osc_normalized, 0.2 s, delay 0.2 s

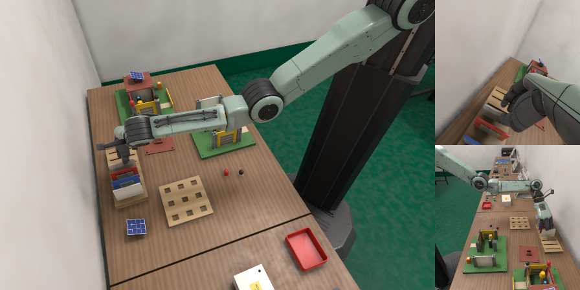R 627 -532 909, 20 -11 -97, -50 -87 0, 11, tips 19 41 148, 31 72 150, 8 71 150, -14 49 79. Base. Camera 914 95 1675, -52 -41 -75, -63 78 1

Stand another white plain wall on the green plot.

[0.001, -0.001, -0.032, 0.000, 0.001, -0.015, 0.81, 0.000, 0.000, 0.000, 0.000, 0.000, 0.000, 0.000, 0.000, 0.000, 0.000, 0.000, 0.000, 0.000, 0.000, 0.000]
